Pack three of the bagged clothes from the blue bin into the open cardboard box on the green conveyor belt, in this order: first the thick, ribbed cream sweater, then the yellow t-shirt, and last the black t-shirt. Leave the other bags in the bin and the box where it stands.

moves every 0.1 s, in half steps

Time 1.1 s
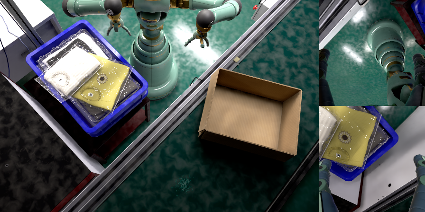C571 R466725409500600500600500501083t500451596i500549597e416711434 L552726397500600500400500499083t500550596i500451597e590712438

R500498502 L500498502
R501494504 L498494502
R499482504e502484500 L499482504e498484500
R499466504e501468504 L499466506e498466502
R501454504e503456504 L501452506e496456501
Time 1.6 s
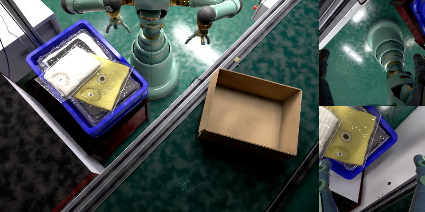C571 R465719409500600500600500501083t500450596i500549597e416707435 L552720398500600500400500499083t500550596i500451597e590708439

R501446504e506452501 L500444502e492452499
R500446502e506452501 L500446500e492452499
R500452502e504456501 L500452502e494456501
R498456502e504458501 L498456502e494458501
R498458502e502460502 L498458502e496460499
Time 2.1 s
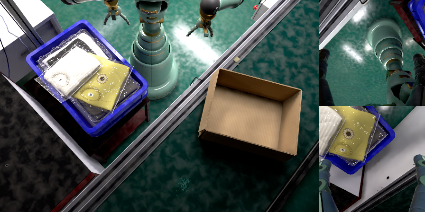C571 R465706409500600500600500501083t500450596i500549597e417694436 L552707398500600500400500499083t500550596i500451597e589695440

R500458502e504460501 L500458502e496460501
R500462502e504462499 L500462502e496462501
R500470500e500466500 L500470502e500466500
R500482500e498476500 L500484502e502478498
hold
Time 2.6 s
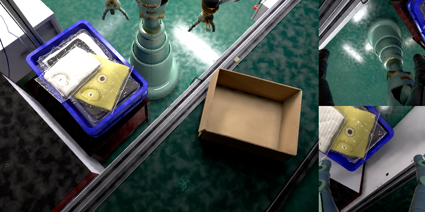C571 R466698409500600500600500501083t500450596i500549597e417685437 L552700398500600500400500499083t500550596i500451597e589685440

hold
L498498502
hold
hold
E510492
L500498502 E536472
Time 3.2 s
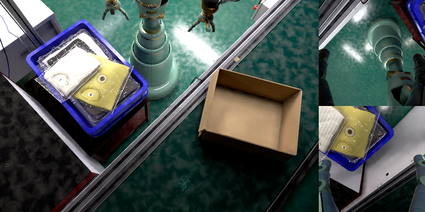C571 R466698409500600500600500501083t500450596i500549597e417685437 L552700397500600500400500499083t500550596i500451597e589686440

E568447
E594427
E603421
E590431
E560454
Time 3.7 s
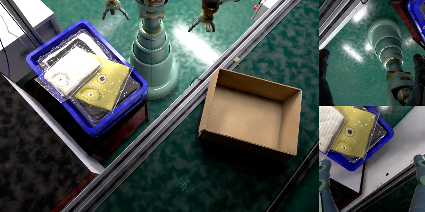C571 R466698409500600500600500501083t500450596i500549597e417685437 L552700397500600500400500499083t500550596i500451597e589685440

hold
hold
hold
hold
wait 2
E499500
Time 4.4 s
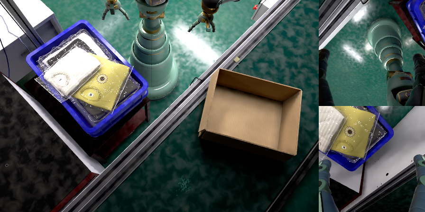C571 R466698409500600500600500501083t500450596i500549597e417685437 L552700397500600500400500499083t500550596i500451597e589685440

E486504
E461512
E428522
E396532
E371540
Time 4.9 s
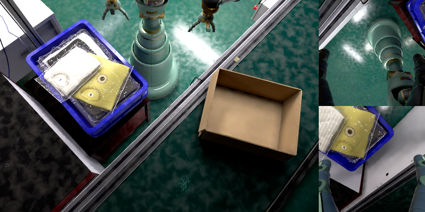C571 R466698409500600500600500501083t500450596i500549597e417685437 L552700397500600500400500499083t500550596i500451597e589685440

E357545
E354545
E362542
R499500503 E382536
E412527
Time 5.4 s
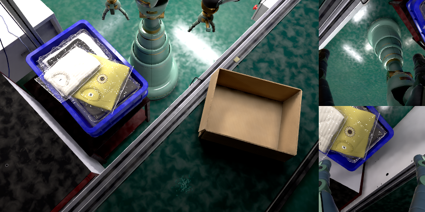C571 R466698409500600500600500501083t500450596i500549597e417685437 L552700397500600500400500499083t500550596i500451597e589685440

E448516
hold
hold
hold
hold
hold
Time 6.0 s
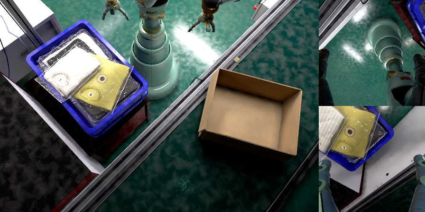C571 R465699409500600500600500501083t500450596i500549597e417685437 L552700397500600500400500499083t500550596i500451597e589685440

hold
R477520500497494503500e483506514
R453542499497488506500e463516528
R435556497497484506500e455530531
R425566496497482508500
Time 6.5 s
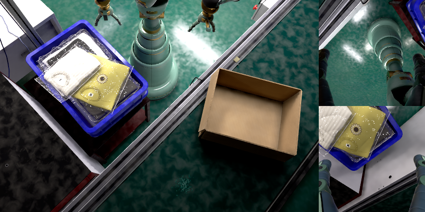C571 R457706408497600498600503509083t500450596i500549597e410688442 L552699397500600500400500499083t500550596i500451597e589685440

R424570495496480510500
R426570495496480510500
R428572496496480510500
R428574499494480509500
R431576505494480509500
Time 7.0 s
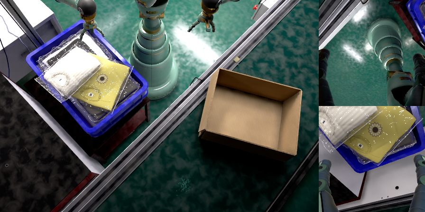C571 R434729406488599492595513529083t500450596i500549597e399702453 L552700397500600500400500499083t500550596i500451597e589685440

R435578512496478510500
R438576520496478510500
R441576526496478510500
R444578534496478510500
R448578541496478510500
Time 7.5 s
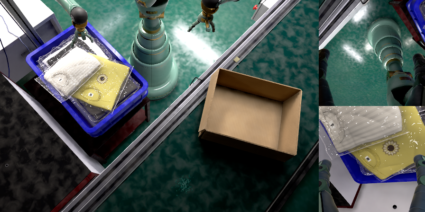C571 R419748411482597486586522545083t500450596i500549597e392713471 L552700397500600500400500499083t500550596i500451597e589685440

R449576548496478510500
R452574554494476511500e500524582
R456574558494476511500e507522583
R462572561496478510500e513516578
R468566558496482507500
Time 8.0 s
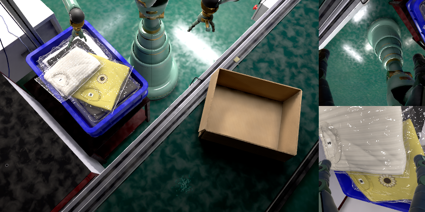C571 R406769426477595478572532562083t500450596i500549597e393718494 L551699397500600500400500499083t500550596i500451597e588686440

R472560551496482507500
R476550541497484508500
R482536530497488506500
R490520518
hold
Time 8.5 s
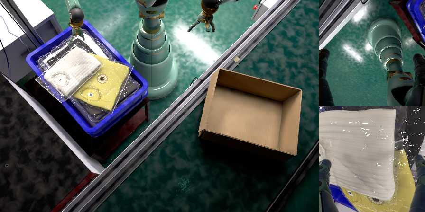C571 R400782435475593472562537569083t500450596i500549597e396718504 L552700397500600500400500499083t500550596i500451597e588685440

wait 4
R501496501
hold
hold
hold
R494520503
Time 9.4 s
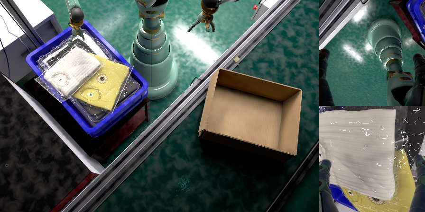C571 R400781435475593472562537569083t500450596i500549597e396718504 L552700397500600500400500499083t500550596i500451597e588685440

R490544504e497510483
R486562506e493508470
R484570507499500501500e487496456
R487570507e487494445
R492566506e487496436
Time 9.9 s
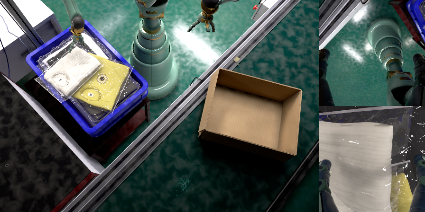C571 R396798436475593472562538569083t500450596i500549597e393718495 L552700397500600500400500499083t500550596i500451597e588686440

R494558503e490500436
R499550501e494506441
R500538500e497508452
R500528500
R501516501
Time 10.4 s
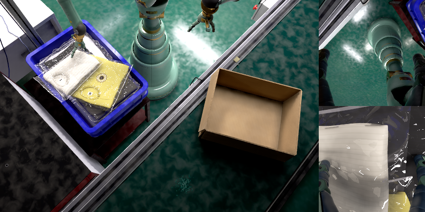C571 R395810436475593472562538569083t500450596i500549597e392719482 L552700397500600500400500499083t500550596i500451597e588686440

hold
hold
Rt500502501
hold
hold
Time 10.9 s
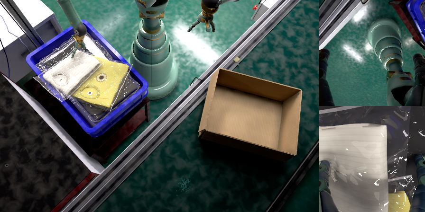C571 R395811436475593472562538569083t500449596i500550597e392719481 L552700397500600500400500499083t500550596i500451597e588686440

Rt500506500i500495500
hold
Rt500506500i500495500
Rt500506501i500495500
Rt500506501i500495500
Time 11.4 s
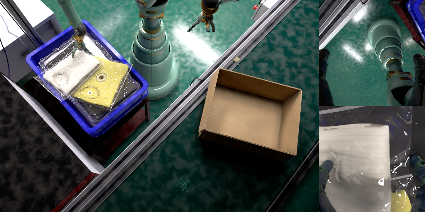C571 R395811436475593472562538569079t500454596i500544597e392719481 L552700397500600500400500499083t500550596i500451597e588686440

Ri500495500
Rt500505500i500495500
Rt500505500i500494500
Rt500505500i500494500
Rt500502501i500494500
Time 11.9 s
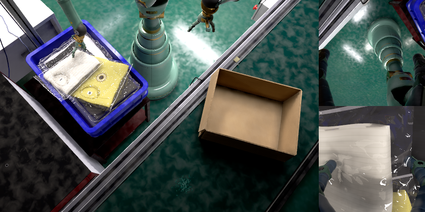C571 R395811436475593472562538569069t500457595i500538596e392719481 L552700397500600500400500499083t500550596i500451597e588686440

Rt500500501i500494500
Ri500494500
Ri500493501
hold
Ri500494501
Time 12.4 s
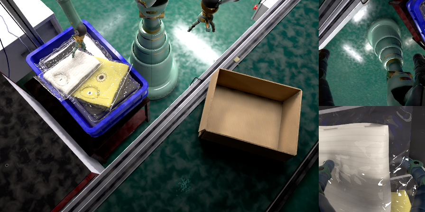C571 R395811436475593472562538569067t500455595i500533597e392719481 L552700397500600500400500499083t500550596i500451597e588686440

hold
Ri500495500
hold
hold
Rt500510502i500494500
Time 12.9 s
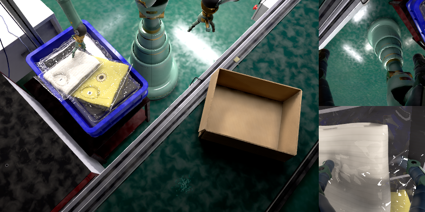C571 R395811436475593472562538569065t500455596i500531597e392719481 L552700397500600500400500499083t500550596i500451597e588686440

Rt500516501i500485498
Rt500521501i500477496
Rt500520500i500477495
Rt500518498i500480494
Rt500516497i500485495
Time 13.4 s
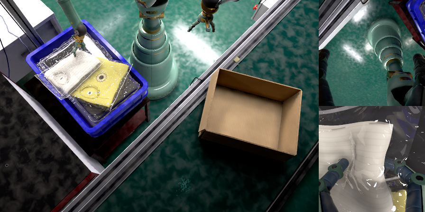C571 R395811436475593472562538569033t500470597i500514595e392719481 L552700397500600500400500499083t500550596i500451597e588686440

Rt500516497i500488496
Rt500517497i500487496
Rt500517497i500487496
Rt500516496i500487495
Rt500516496i500487495
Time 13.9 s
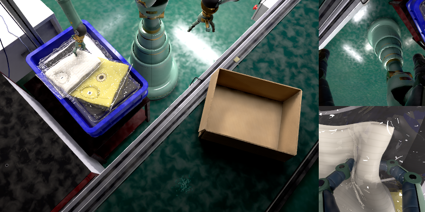C571 R395811436475592472562538569017t500478596i500506593e392719481 L552700397500600500400500499083t500550596i500451597e588686440

Rt500516495
Ri500488495
Ri500487494
Rt500515495
hold
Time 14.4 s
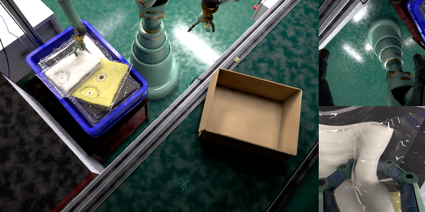C571 R395811436475593472562538569013t500480596i500503593e392719481 L552700397500600500400500499083t500550596i500451597e588686440

Rt500516495
hold
hold
Ri500488494
hold
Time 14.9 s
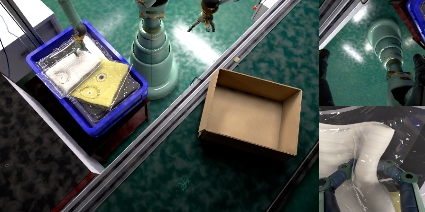C571 R395811436475593472562538569011t500481596i500503593e392719481 L552700397500600500400500499083t500550596i500451597e588686440

hold
hold
R501476499i500487493 L492500503493510501500e499492504
R501448496t500514495e500480534 L482502501489522503500e500488508
R503422494500498500500i500486493e503472548 L477502503484528504500e501486513
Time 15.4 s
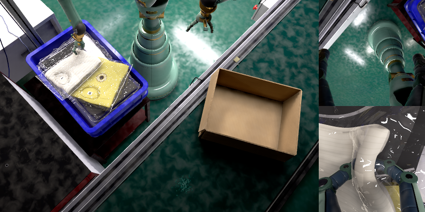C571 R395808435475593472562538568009t500483596i500504594e392717485 L550700397499600497400500504083t500550596i500451597e589684441

R504406490500496503500 L475504500483532506500e503490511
R507396484499496501500 L473504502482534504500
R508392480500496500500i500485492 L473504502480534506500
R510392476500496500500 L475504500480534506500
R511392472499496501500e506496517 L475502500482534504500
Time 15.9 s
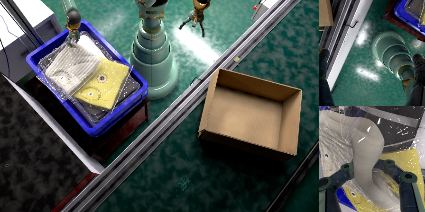C571 R397779430475592471560538571009t500484596i500504594e394710498 L541701396491598480407499537083t500550596i500451597e590684443

R515394470499494501500e501500510 L473504502482534504500
R521396470499492499500e499502496 L472504503482532504500
R528398472497492497500e496504487 L475506503483532506500
R535400470496490499500t500514495e493506473 L475506503482534507500e506520494
R544406464494486497500e490508459 L476506502480534506500
